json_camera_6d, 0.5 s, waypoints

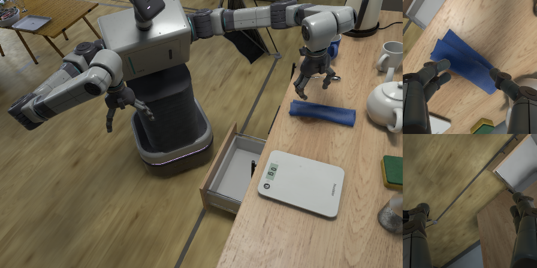R -247 -42 1007, 11 65 75, 93 -33 14, 126, tips 0 -75 146, 12 74 147, -12 74 147. L 381 -149 980, 25 61 75, 93 -37 -1, 61, tips 0 40 145, 12 -38 146, -12 -38 146. Camera 1576, -12 -65 -75
{"right": {"position": [-0.247, -0.042, 1.007], "rotation": [-0.342, -0.686, 0.643, 0.933, -0.329, 0.145], "gripper": 0.126, "thumb": [0.000, -0.075, 0.146], "index": [0.012, 0.074, 0.147], "middle": [-0.012, 0.074, 0.147]}, "left": {"position": [0.381, -0.149, 0.980], "rotation": [-0.272, -0.701, 0.659, 0.929, -0.369, -0.009], "gripper": 0.061, "thumb": [0.000, 0.040, 0.145], "index": [0.012, -0.038, 0.146], "middle": [-0.012, -0.038, 0.146]}}

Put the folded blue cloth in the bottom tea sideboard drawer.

{"right": {"position": [-0.247, -0.042, 1.007], "rotation": [-0.342, -0.686, 0.642, 0.933, -0.329, 0.145], "gripper": 0.126, "thumb": [0.000, -0.075, 0.146], "index": [0.012, 0.074, 0.147], "middle": [-0.012, 0.074, 0.147]}, "left": {"position": [0.345, -0.152, 0.977], "rotation": [0.351, -0.733, 0.583, 0.895, 0.080, -0.439], "gripper": 0.062, "thumb": [0.000, 0.041, 0.145], "index": [0.012, -0.039, 0.146], "middle": [-0.012, -0.039, 0.146]}}
